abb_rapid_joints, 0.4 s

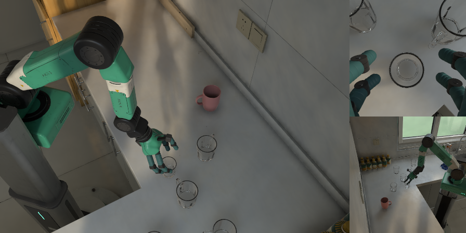R joints 87 48 132 0 -31 90, 87 -478 112, 3 -51 -86, -100 -6 0, 79, tips 18 -48 147, 18 48 147, -18 48 147, -18 -48 147. Torso joints 905. Camera -488 -673 1203, 57 17 -81, 28 -96 0
MoveAbsJ [86.9,47.7,132.3,-0.3,-30.7,90.0], vmax, fine, tool0;
g_MoveTo 79.5;
Set_thumb [18.4,-47.8,147.0];
Set_index [18.4,47.7,146.7];
Set_middle [-18.4,47.8,146.6];
Set_ring [-18.4,-47.5,146.6];
Set_torso [905.0];

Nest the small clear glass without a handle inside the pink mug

MoveAbsJ [86.7,52.0,129.2,-0.2,-31.9,90.0], vmax, fine, tool0;
g_MoveTo 65.5;
Set_thumb [18.4,-40.3,147.0];
Set_index [18.4,37.4,146.7];
Set_middle [-18.4,37.0,146.6];
Set_ring [-18.4,-36.8,146.6];
